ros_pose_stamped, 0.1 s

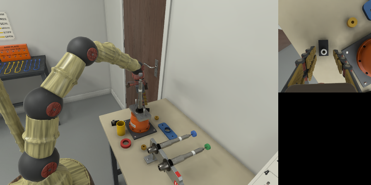R 656 233 871, 14 -10 -98, -59 -81 0, 48. Camera 130 -501 1506, 47 72 -51, 84 -54 2
pose: {position: {x: 0.6562, y: 0.2325, z: 0.8709}, orientation: {x: 0.947, y: -0.310, z: 0.085, w: 0.027}}
gripper: {position: 0.0476}

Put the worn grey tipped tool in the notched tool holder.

pose: {position: {x: 0.6228, y: 0.2375, z: 0.9037}, orientation: {x: 0.949, y: -0.283, z: 0.132, w: 0.038}}
